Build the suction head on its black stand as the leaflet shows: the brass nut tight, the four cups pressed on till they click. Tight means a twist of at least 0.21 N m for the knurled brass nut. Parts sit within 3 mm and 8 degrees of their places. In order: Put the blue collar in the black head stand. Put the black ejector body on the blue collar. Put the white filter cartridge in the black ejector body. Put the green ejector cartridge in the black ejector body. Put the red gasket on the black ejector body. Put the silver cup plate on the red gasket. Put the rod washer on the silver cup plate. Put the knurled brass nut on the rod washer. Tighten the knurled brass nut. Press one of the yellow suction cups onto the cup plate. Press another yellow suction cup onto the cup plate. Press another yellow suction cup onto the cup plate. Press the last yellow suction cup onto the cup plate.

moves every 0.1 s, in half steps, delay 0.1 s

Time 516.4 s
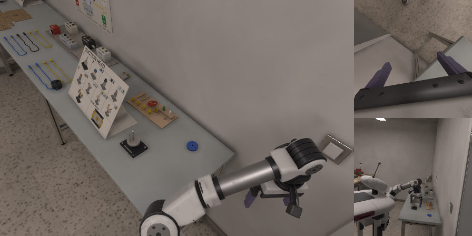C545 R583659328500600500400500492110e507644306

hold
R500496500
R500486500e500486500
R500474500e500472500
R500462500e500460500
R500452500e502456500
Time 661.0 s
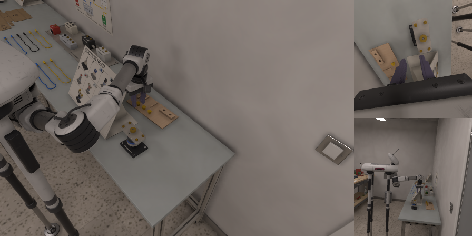C545 R479672444498600499425498434032e448626358

R507466605e554506595
R500492610e549510597
R496512611
R493528608
R489542603501500497500
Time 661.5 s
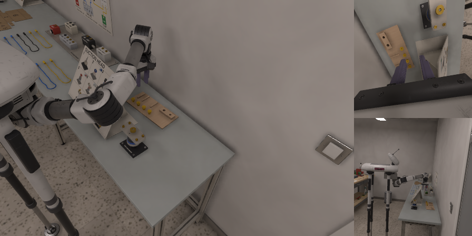C545 R480668474499600499425498434032e462625388

R487554598
R484562595
R479570588504500499500
R478576582
R475582572
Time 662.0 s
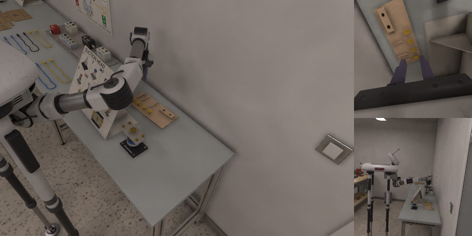C545 R475685498500600500425500434032e466631408

R470586566
R465592553
R460594540
R459582516e504526520
R463564498
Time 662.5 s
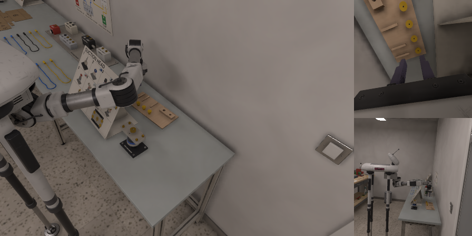C545 R467706510500600500425500434032e468639419

R477536490
hold
hold
hold
hold
Re491466506
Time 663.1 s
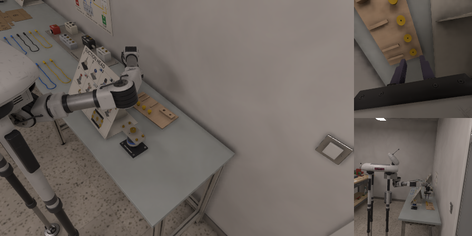C545 R463712509500600500425500434032e469641419

Re482434514
R500498500499500498500e474420517
Re471424520
Re468428521
Re466434524
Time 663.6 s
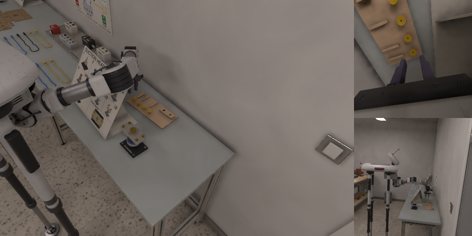C545 R463712509500600500425500434032e462623424

R501498502e463438525
Re465446525
hold
Re491488506
hold
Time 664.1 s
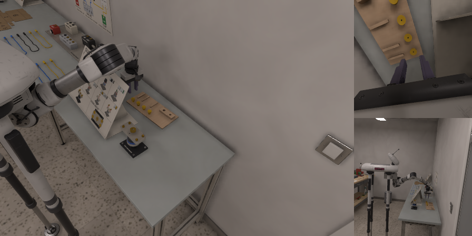C545 R463712509500600500425500434032e456613429

hold
R500504500
R500524500502500499500e514520497
R499546498503500501500e526544494
R499562498e535562491
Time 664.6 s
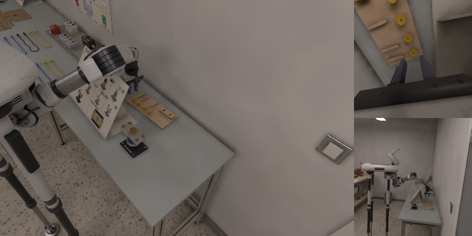C545 R463717509500600501425501434032e458617428

R499564498e536572492
R500554500e531566490
R500540500e517544495
R500522500
hold
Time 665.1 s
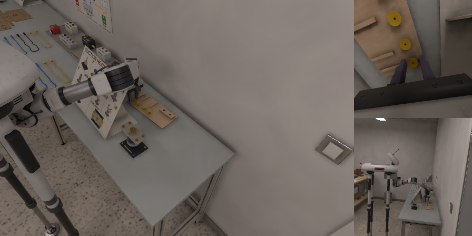C545 R463728509500600501425500434032e464629427

hold
R500500500500500500484
R500500500
hold
hold
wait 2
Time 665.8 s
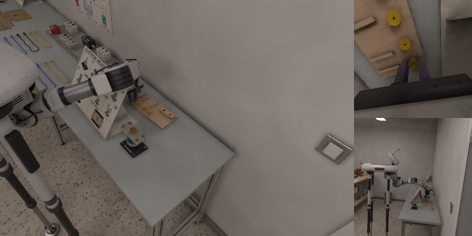C545 R463729509500600501425500434019e464630427

hold
hold
R500474500e506506483
R501444497e504496473
R507416491e502486463
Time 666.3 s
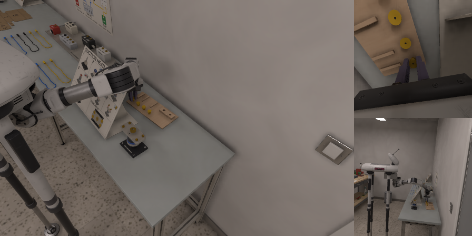C545 R463723509500600501425501434017e465630424

R509400486500500500494e502484456
R512394482e505494453
R513394478500502500494e506502455
R516394474e503498458
R514394471e500494461
